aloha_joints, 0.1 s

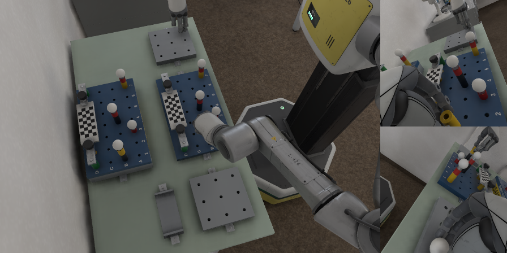R joints 35 89 -58 120 115 -45 -64, 448 -372 50, 0 0 -100, 9 100 0, 24, tips 15 30 135, 26 71 136, 6 70 136, -11 44 69. L joints 55 71 -75 133 69 -35 13, 485 140 100, -10 -12 -99, -42 91 -7, 11, tips 16 -35 134, 26 -66 136, 7 -59 135, -11 -45 63. Torso joints 729. Base. Camera 656 526 946, -12 -44 -89, -96 26 0
[0.955, 1.236, -1.307, 2.315, 1.213, -0.609, 0.220, 0.11, 0.016, -0.035, 0.134, 0.026, -0.066, 0.136, 0.007, -0.059, 0.135, -0.011, -0.045, 0.063, 0.618, 1.555, -1.017, 2.088, 2.007, -0.778, -1.119, 0.23, 0.015, 0.030, 0.135, 0.026, 0.071, 0.136, 0.006, 0.070, 0.136, -0.011, 0.044, 0.069, 0.729, 0.000, 0.000, 0.000]

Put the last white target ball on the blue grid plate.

[0.943, 1.227, -1.310, 2.307, 1.196, -0.605, 0.220, 0.00, 0.015, -0.041, 0.133, 0.026, -0.063, 0.135, 0.007, -0.056, 0.134, -0.011, -0.045, 0.063, 0.618, 1.554, -1.017, 2.088, 2.006, -0.778, -1.119, 0.09, 0.016, 0.038, 0.133, 0.025, 0.067, 0.135, 0.006, 0.068, 0.135, -0.011, 0.044, 0.066, 0.729, 0.000, 0.000, 0.000]
